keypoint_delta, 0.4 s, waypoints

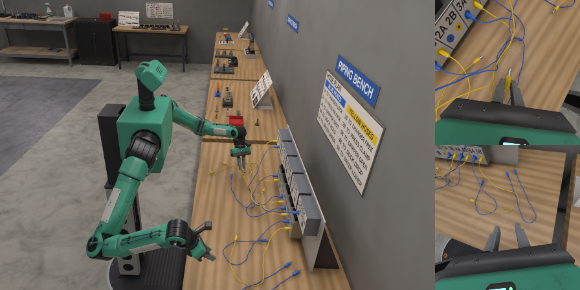R 5 968 848, 56 79 26, 42 0 -91, 33. L 179 1032 1542, 14 91 -40, -94 -1 -34, 14. Base. Camera 1184, 2 50 87, 100 -3 0

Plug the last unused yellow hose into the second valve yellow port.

R500500500 L520499455556500522521500527 B500500500
